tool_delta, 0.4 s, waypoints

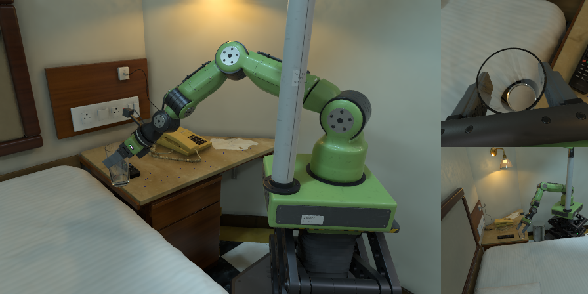R -322 461 948, -78 61 15, 20 0 98, 71. Camera 600, 1 40 92, 100 -3 0

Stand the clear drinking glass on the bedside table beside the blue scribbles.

R462605454485499512490
